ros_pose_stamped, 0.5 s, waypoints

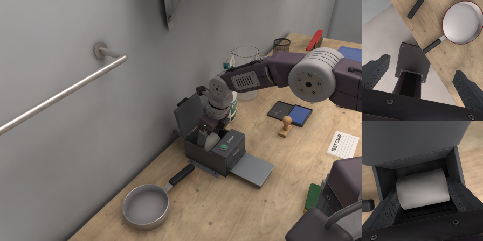R 457 -627 68, 19 -19 -96, -71 -71 0, 80. L 407 -19 420, 0 0 -100, 0 -100 0, 110. Camera 547 62 740, -1 -77 -64, -99 10 -11
right_pose: {position: {x: 0.4574, y: -0.6269, z: 0.0678}, orientation: {x: 0.915, y: -0.379, z: 0.126, w: 0.053}}
right_gripper: {position: 0.0796}
left_pose: {position: {x: 0.4072, y: -0.0193, z: 0.4203}, orientation: {x: -1.000, y: -0.001, z: 0.001, w: 0.001}}
left_gripper: {position: 0.1100}

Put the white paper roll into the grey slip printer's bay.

right_pose: {position: {x: 0.4576, y: -0.6270, z: 0.0632}, orientation: {x: 0.915, y: -0.379, z: 0.127, w: 0.053}}
right_gripper: {position: 0.0736}
left_pose: {position: {x: 0.4072, y: -0.0191, z: 0.4202}, orientation: {x: -1.000, y: -0.001, z: 0.001, w: 0.001}}
